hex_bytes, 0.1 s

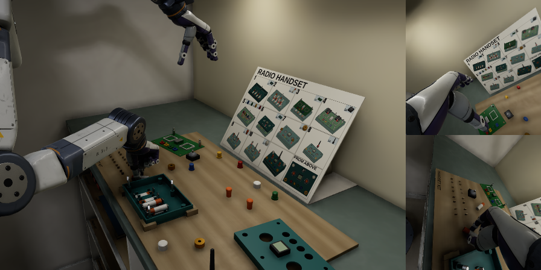R -180 485 840, 0 100 0, 13 0 99, 1, tips 15 35 124, 16 59 126, 6 44 72, -10 41 64, -21 39 58. L -14 185 994, 0 100 0, -82 0 -58, 96, tips 15 12 123, 21 -106 124, 4 -106 125, -13 -107 122, -28 -104 102. Base. Camera 509, 0 39 92, 100 0 0

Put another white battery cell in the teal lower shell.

8007FF790800800800FEE8008008008008008008018027E48018007EA80180D7EB800800800800800800000800800800800800800800800800800800800800800800800800800
